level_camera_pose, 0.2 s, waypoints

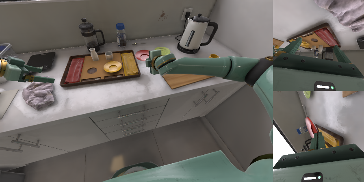R 70 346 495, -24 49 84, 13 87 -47, 2. L -430 320 344, 37 77 53, -82 0 58, 109. Base. Head -12 52. Camera 451, 0 79 62, 100 0 0
R518587374476549584513587453002 L392580336537577553418500558109 B500500500 E500500

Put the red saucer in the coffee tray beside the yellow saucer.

R506586375473550582516586452000 E496500
